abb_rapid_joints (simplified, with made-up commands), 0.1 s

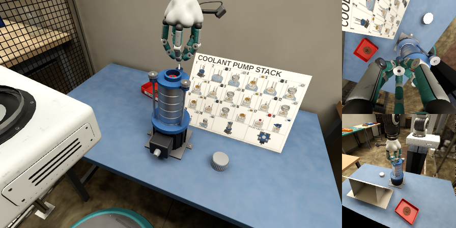R joints 10 17 115 0 48 -169, 519 -82 341, 0 0 -100, -93 37 0, 21, tips 0 -17 147, 17 -5 147, 11 15 146, -11 16 147, -18 -6 146. Torso joints 804. Base. Camera 34 -304 584, 66 33 -68, 48 -88 3
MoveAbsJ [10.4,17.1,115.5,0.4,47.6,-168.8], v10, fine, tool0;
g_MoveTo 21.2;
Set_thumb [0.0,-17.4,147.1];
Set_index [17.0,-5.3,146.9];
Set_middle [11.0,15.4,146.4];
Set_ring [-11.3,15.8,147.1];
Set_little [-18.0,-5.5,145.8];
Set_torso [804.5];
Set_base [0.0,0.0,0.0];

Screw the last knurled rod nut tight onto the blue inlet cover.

MoveAbsJ [10.4,17.9,116.0,0.4,46.1,-168.8], v60, fine, tool0;
g_MoveTo 6.7;
Set_thumb [0.0,-2.6,138.6];
Set_index [-1.1,0.6,135.9];
Set_middle [-0.3,-0.8,135.7];
Set_ring [1.2,-1.6,135.6];
Set_little [-1.2,-0.4,136.0];
Set_base [-0.1,-0.2,0.0];
